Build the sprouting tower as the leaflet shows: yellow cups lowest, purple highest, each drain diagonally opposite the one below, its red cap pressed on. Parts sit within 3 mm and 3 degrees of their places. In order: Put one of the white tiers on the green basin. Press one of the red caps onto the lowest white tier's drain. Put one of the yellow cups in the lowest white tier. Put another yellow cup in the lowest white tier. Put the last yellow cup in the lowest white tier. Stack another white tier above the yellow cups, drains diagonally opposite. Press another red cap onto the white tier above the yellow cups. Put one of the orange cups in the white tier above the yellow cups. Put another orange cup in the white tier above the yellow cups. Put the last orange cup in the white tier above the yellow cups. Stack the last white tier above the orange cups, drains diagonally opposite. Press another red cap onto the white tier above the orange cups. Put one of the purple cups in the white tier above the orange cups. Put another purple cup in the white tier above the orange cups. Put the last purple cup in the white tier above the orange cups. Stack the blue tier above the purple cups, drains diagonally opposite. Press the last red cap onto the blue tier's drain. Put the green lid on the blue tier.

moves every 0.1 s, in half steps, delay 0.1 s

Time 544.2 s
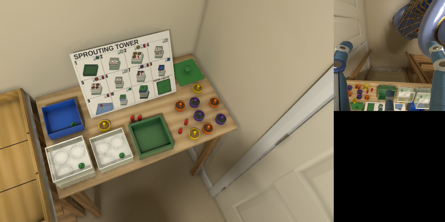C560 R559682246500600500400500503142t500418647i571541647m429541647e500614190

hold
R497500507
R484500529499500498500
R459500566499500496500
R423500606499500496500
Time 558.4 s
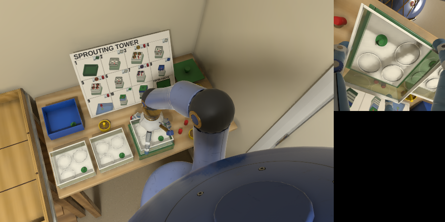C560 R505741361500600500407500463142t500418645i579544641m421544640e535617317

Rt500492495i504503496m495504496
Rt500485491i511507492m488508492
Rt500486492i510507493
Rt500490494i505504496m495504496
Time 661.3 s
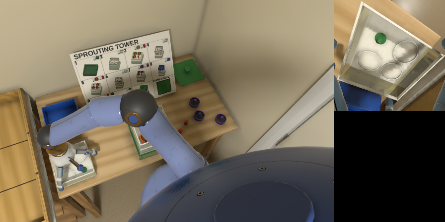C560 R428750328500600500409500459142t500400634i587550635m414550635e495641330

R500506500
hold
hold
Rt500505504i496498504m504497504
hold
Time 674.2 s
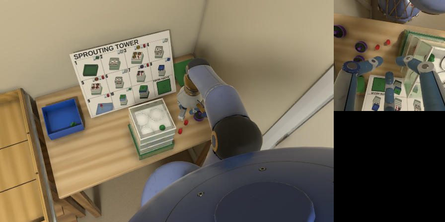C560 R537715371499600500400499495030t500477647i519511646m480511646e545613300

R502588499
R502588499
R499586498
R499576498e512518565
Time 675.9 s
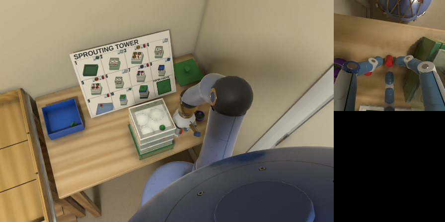C560 R538753371500600500400500496030t500477647i520511646m480511646e549621330

R500506500
hold
hold
hold
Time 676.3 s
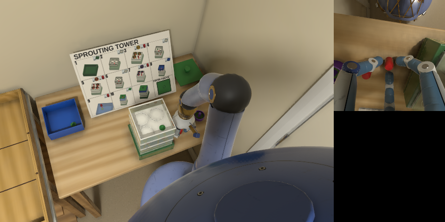C560 R538754371500600501400500496030t500477647i520511646m480511646e549622331

Rt500505500i496498500m504498500
hold
Rt500506500i496498500m504498500
Rt500506500i496498500m504498500
Rt500505500i496498500m504498500
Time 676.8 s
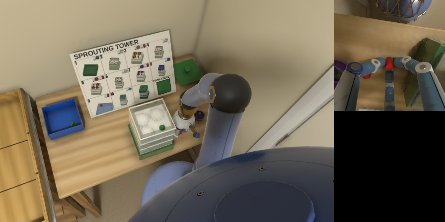C560 R538754371500600501400500496019t500484647i515509646m484509646e549622331

Rt500506500i496497500m504498500
Rt500501500i500499500m502499500
Rt500506497i493495496m507496496
Rt500512493i485491491m515491491
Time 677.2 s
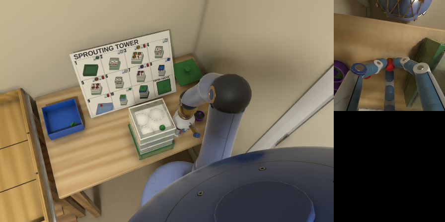C560 R538754371500600501400500496015t500486647i514508647m486508647e549622331

Rt500517490i480488487m520488487
Rm519489488
Rt500515492i481489488
R500490500t500514492
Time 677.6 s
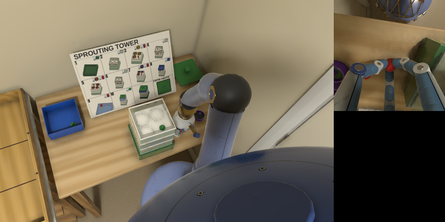C560 R538754371500600501400500496012t500488646i513508646m487508646e549622331

R500474500
R499446498500502500500
R499416498
R499396498
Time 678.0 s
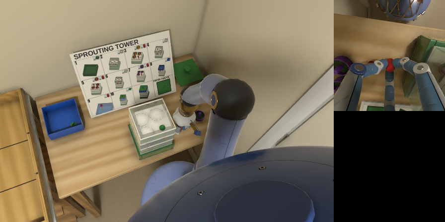C560 R538744371500600501400500497012t500488646i513508646m487508646e548617321

R497386500
R493384497498504501500
R485386493497508500500
R472390485497514500500
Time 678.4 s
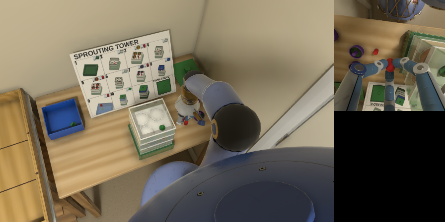C560 R536720370500600501400500500012t500488646i513508646m487508646e545613301

R453396472498526501500
R438418461498536501500
R425452453498542501500
R431496458498538501500
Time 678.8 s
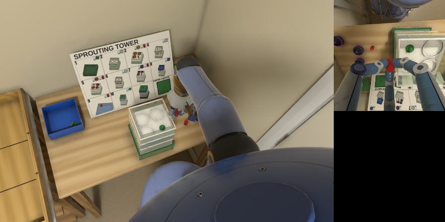C560 R526704364500600501402500519012t500488646i513508646m487508646e543613290

R445532468498530501500
R466546480498520501500
R483538490498510501500
R492522496i480490488
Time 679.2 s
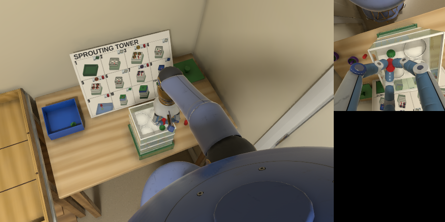C560 R516710358501600501407500537012t500488646i513508646m487508646e542613288

hold
hold
hold
R500500500t500513493m520490488
hold
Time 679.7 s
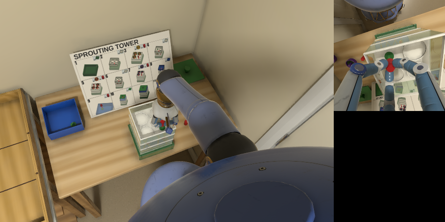C560 R516711358500600500407500538012t500489646i513508646m487508646e542613289

R502506499
R503512498
R502514499
R502512499
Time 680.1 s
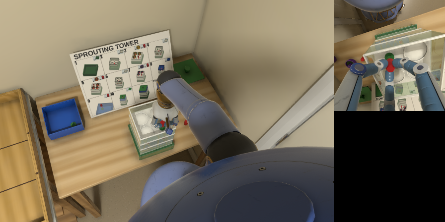C560 R516713358500600500407500538012t500488646i513508646m487508646e542613290

R500510500
R500510500
hold
hold
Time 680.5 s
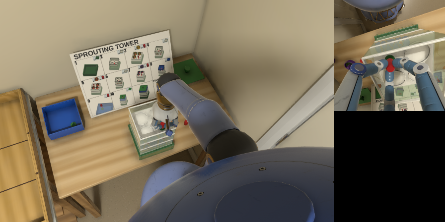C560 R516715357500600500407500538012t500488646i513508646m487508646e542613291

hold
R500506500
R500512500
R500512500
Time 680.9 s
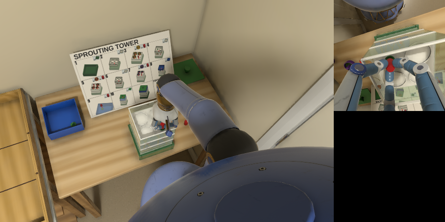C560 R516716357500600500407500538012t500488646i513508646m487508646e542613291

R500510500500502500500
hold
Ri480491488
R500504500
R500500500
R501496502
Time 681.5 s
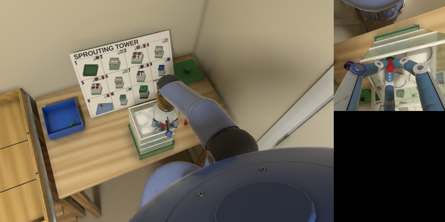C560 R516717357500600500408500539012t500488646i512508646m487508646e542613292

R501494502
hold
Rm521490487
R500498500
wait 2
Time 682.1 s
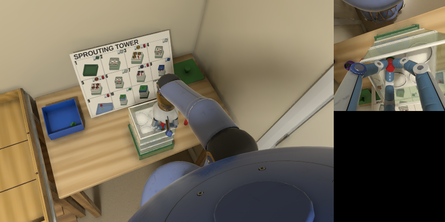C560 R516716358500600500408500539012t500488646i512508646m487508646e542613292

R499500498
R499502498
R499502498
R500502500
hold
